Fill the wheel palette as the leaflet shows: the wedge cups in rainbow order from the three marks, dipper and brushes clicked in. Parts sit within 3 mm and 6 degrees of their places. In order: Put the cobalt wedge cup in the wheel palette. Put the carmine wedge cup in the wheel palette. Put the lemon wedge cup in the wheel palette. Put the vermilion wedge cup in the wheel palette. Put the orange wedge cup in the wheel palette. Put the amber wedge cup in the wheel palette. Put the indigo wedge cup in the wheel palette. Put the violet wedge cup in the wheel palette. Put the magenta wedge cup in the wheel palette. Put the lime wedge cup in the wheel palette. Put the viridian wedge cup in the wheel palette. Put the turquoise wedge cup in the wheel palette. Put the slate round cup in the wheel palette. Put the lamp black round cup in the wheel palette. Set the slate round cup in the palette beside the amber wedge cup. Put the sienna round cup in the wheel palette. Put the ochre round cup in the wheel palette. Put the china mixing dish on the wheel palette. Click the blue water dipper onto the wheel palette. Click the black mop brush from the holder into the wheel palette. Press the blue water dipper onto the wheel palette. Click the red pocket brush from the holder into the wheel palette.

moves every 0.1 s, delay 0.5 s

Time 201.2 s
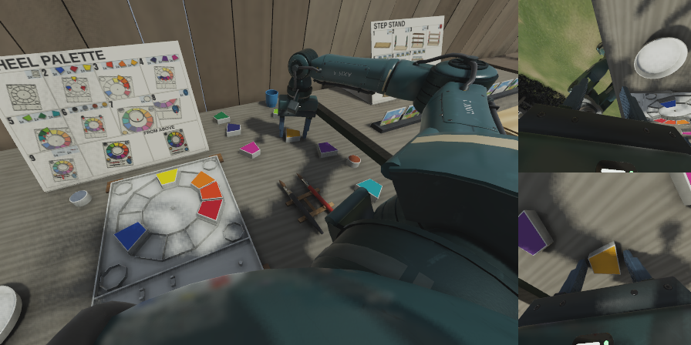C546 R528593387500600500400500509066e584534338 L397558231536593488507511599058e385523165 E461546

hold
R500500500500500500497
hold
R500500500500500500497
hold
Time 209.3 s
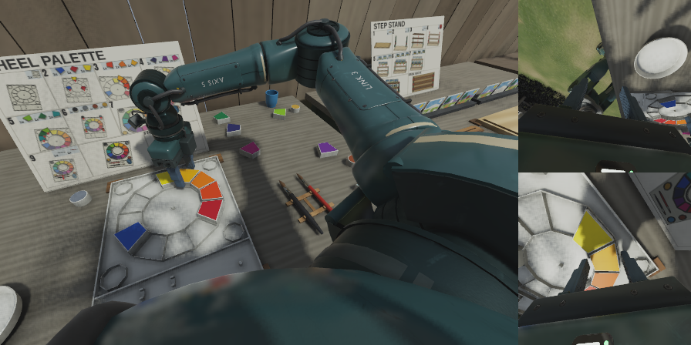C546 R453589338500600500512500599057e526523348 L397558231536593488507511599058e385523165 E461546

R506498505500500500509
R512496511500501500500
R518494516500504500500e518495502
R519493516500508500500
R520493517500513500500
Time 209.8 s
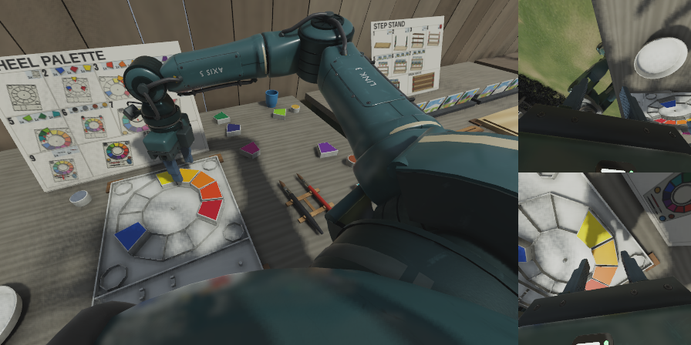C546 R453585338500600500512500599057e527521347 L397558231536593488507511599058e385523165 E461546

R521495517500517500500
R520494518500519500500
R520493518500519499500
R519494518500519499500
R519495519500519500500
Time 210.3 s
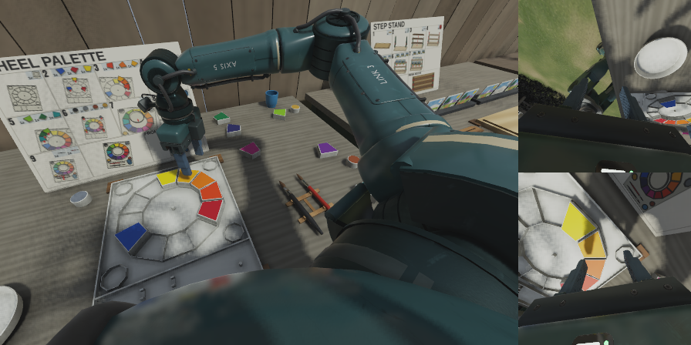C546 R459583344500600500518500598066e534520348 L397558231536593488507511599058e385523164 E461546

R518495521500519500500
R517495522500519500500
R515495523500519500500
R514497524500519500500
R512499525500518500500e505498499
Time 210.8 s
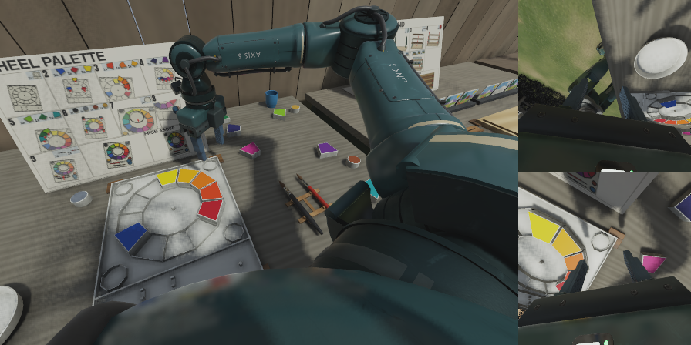C546 R471579354500600500552500585066e546520348 L397558231536593488507511599058e385523164 E461546

R510501526500518499500
R506502527501519499500
R502504526501519500500
R499505526500519500500
R498506525500519500500
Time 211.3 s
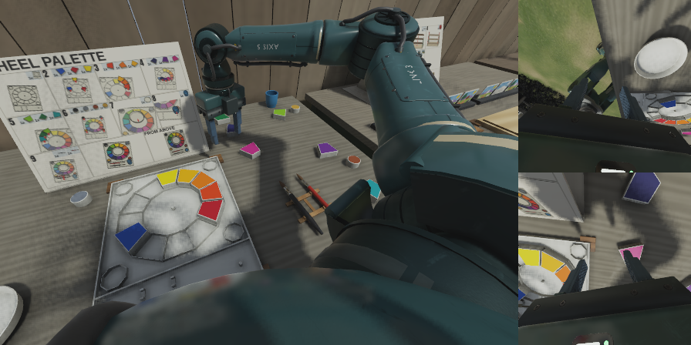C546 R478577365500600500576501565066e552520348 L397558231536593488507511599058e385523164 E461546

R497506526501518500500
R495507525501517500500
R495507524500514500500
R496506522500510500500
R497505520500506500500
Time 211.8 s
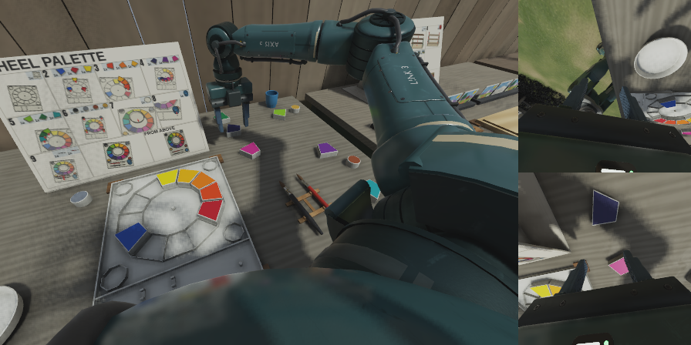C546 R481579379500600500594500535066e549521348 L397558231536593488507511599058e385523164 E461546

R497504516
R498502510
hold
hold
hold
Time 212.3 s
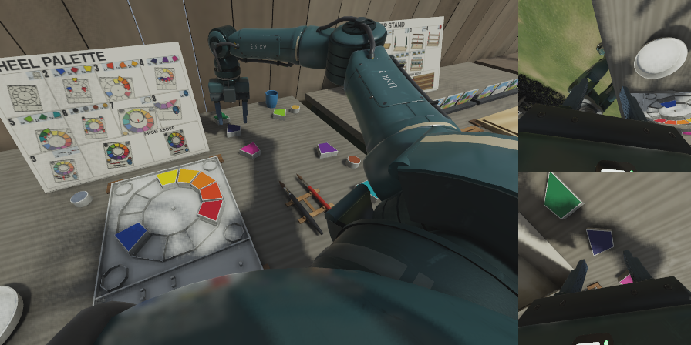C546 R479582391500600499600500508066e541523349 L397559231536593488507511599058e385523164 E461546

R501504500
R501508500
R501512501
R500514501
R500515500
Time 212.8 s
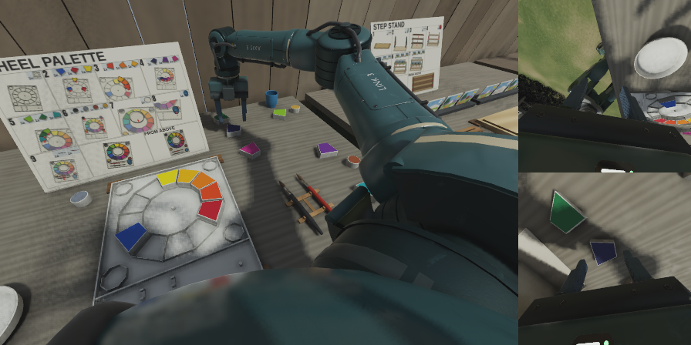C546 R478583396500600499600500506066e536524349 L397558231536593488507511599058e385523164 E461546

R500515500
R500512500
R500509501
hold
hold
